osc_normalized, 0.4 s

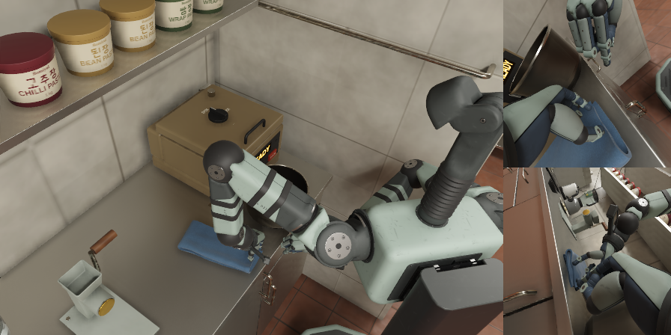R 247 238 49, 28 48 -83, -6 87 49, 0, tips 18 37 68, 14 40 104, 5 37 63, -8 34 56. L 269 330 28, -7 5 -100, -79 61 9, 20, tips 12 -16 104, 13 -62 106, 5 -37 62, -8 -34 56. Camera -389 519 1086, 69 -17 -71, -19 -98 5

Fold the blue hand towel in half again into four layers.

[0.000, 0.000, 0.000, 0.000, 0.000, 0.000, 1.00, 0.000, 0.000, 0.000, 0.000, 0.000, 0.000, 0.000, 0.000, 0.000, 0.000, 0.000, 0.000, -0.001, 0.003, -0.056, 0.000, 0.000, 0.000, 0.49, 0.000, 0.000, 0.000, 0.000, 0.000, 0.000, 0.000, 0.000, 0.000, 0.000, 0.000, 0.000]
